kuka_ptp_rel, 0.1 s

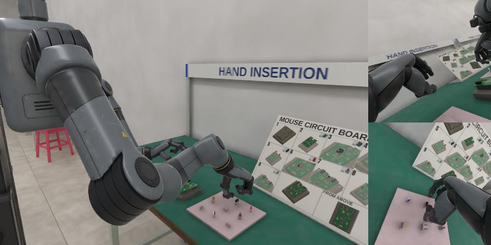R joints 4 48 -36 107 5 -58 66, 537 -278 38, 4 1 -100, 97 -25 4, 10, tips 17 27 107, 26 65 109, 6 44 75, -13 40 67. L joints 53 42 -112 81 -78 -71 165, 520 14 86, 70 -54 -47, -45 17 -88, 26, tips 17 -26 124, 25 -68 125, 6 -68 124, -13 -41 66. Torso joints 735. Base. Camera -1 -754 460, 55 80 -24, 82 -57 0

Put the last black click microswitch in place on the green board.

R: PTP_REL {A1 -0.01, A2 -0.49, A3 -0.22, A4 -1.15, A5 -0.47, A6 0.88, A7 0.07}
R: GRIP(10.2)
